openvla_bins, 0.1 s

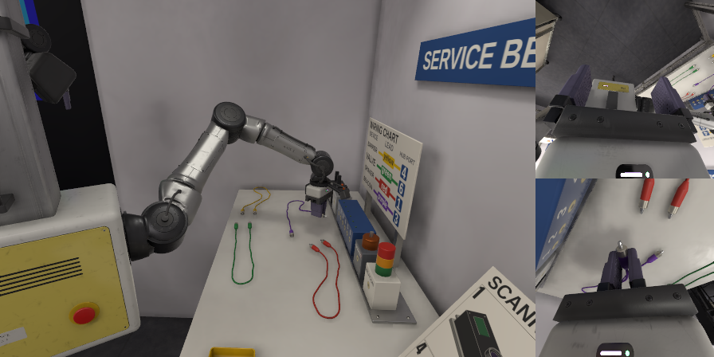R 174 115 1007, 0 94 33, -62 26 -74, 14. L -638 -209 840, 0 94 34, 88 -16 45, 94. Base. Camera 1401, 0 -94 -34

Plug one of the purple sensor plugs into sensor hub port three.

132 130 128 128 106 120 1 128 128 128 128 128 128 255 128 128 128
